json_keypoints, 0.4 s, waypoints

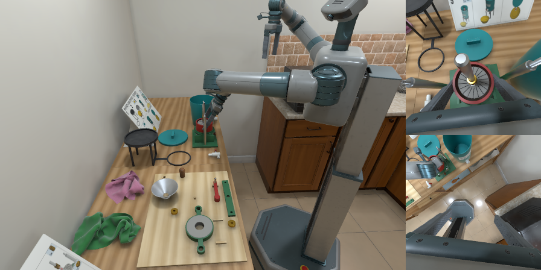R 396 -274 514, 0 0 -100, -19 -98 0, 128. L 686 10 112, 43 25 -87, 51 -86 0, 107. Base. Camera 93 1114 771, 41 -76 -51, -88 -47 -1
{"right": {"points": [395.5, -274.1, 634.4, 409.5, -201.8, 514.2, 381.7, -347.1, 514.6]}, "left": {"points": [635.2, -20.0, 216.0, 718.9, -44.5, 111.9, 653.8, 64.7, 111.5]}, "base": [0.0, 0.0, 0.000]}

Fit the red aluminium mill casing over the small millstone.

{"right": {"points": [395.8, -274.6, 634.4, 409.2, -201.9, 514.3, 382.0, -347.4, 514.4]}, "left": {"points": [635.3, -20.7, 214.4, 716.5, -40.3, 110.3, 656.7, 60.3, 110.5]}, "base": [-0.3, 0.2, 0.000]}
